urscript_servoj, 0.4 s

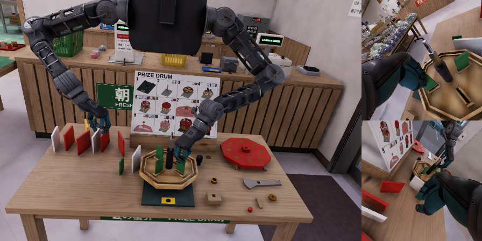R joints -7 72 -27 123 87 -48 -56, 318 -248 972, 0 0 -100, 15 99 0, 20, tips 15 30 124, 23 64 125, 6 64 125, -10 40 66. L joints 33 48 -70 109 40 -42 13, 437 93 934, 1 -3 -100, -64 76 -3, 1, tips 16 -39 124, 23 -56 125, 7 -55 125, -10 -42 56. Torso joints 529. Base. Camera 1208 -11 1516, -88 9 -47, 5 99 10
servoj([-0.1210, 1.2619, -0.4798, 2.1418, 1.5110, -0.8311, -0.9798]) # right
rq_move(203) # right
set_thumb([0.015, 0.030, 0.124]) # right
set_index([0.023, 0.064, 0.125]) # right
set_middle([0.006, 0.064, 0.125]) # right
set_ring([-0.010, 0.040, 0.066]) # right
servoj([0.5834, 0.8308, -1.2140, 1.9089, 0.7005, -0.7278, 0.2265]) # left
rq_move(252) # left
set_thumb([0.016, -0.039, 0.124]) # left
set_index([0.023, -0.056, 0.125]) # left
set_middle([0.007, -0.055, 0.125]) # left
set_ring([-0.010, -0.042, 0.056]) # left
set_torso([0.529])
set_base([0.000, 0.000, 0.0000])

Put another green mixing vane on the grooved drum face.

servoj([0.5987, 0.8339, -1.2231, 1.8969, 0.7525, -0.7163, 0.1867]) # left
rq_move(255) # left
set_thumb([0.016, -0.054, 0.119]) # left
set_index([0.023, -0.050, 0.123]) # left
set_middle([0.006, -0.048, 0.121]) # left
